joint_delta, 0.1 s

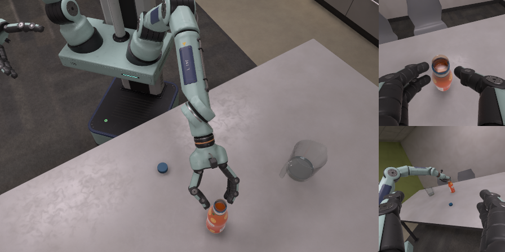R joints 2 2 -5 126 56 79 -38, 492 -67 390, 29 96 -7, 86 -29 -42, 152, tips 0 -92 177, 15 90 178, -15 90 178. L joints 21 31 -9 73 -37 26 105, 754 684 203, 60 40 -70, 55 -83 0, 51, tips 0 37 177, 15 -36 178, -15 -36 178. Torso joints 380. Camera 1087 688 1085, -54 -15 -83, -27 96 0

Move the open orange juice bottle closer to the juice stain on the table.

R500500500500499501499500 L516525512472510498485492t500495500i500505500m500505500
